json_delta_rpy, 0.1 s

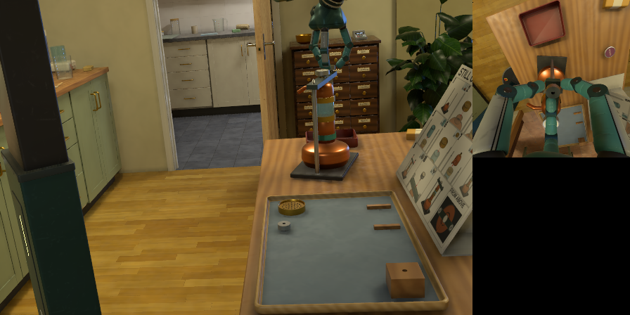R 649 -50 263, 0 0 -100, 15 -99 0, 31, tips 0 -21 151, 23 13 152, -20 12 152. Base. Camera -284 -1184 484, 46 83 -30, 86 -51 -9

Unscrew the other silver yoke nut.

{"arm": {"grip": 0.24, "index": {"index_x": -0.6, "index_y": -1.2, "index_z": 0.0}, "middle": {"middle_x": -1.0, "middle_y": -0.4, "middle_z": -0.4}}}
